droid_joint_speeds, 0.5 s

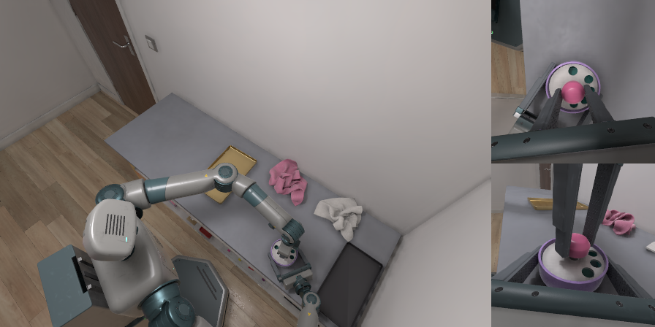R joints 35 62 -60 99 -36 39 -93, 565 -222 27, 25 92 -31, 96 -27 0, 123. L joints 87 -15 -95 66 -91 85 -162, 562 -232 70, 0 0 -100, 89 46 0, 47. Torso joints 674. Base. Camera 234 -412 1283, 32 46 -83, 81 -58 -1

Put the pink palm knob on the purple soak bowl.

[0.00, 0.00, 0.00, 0.00, 0.00, 0.00, 0.00, 0.12, 0.00, 0.00, 0.00, 0.02, -0.01, 0.00, 0.40, 0.53, 0.000, 0.000, 0.000, 0.000]
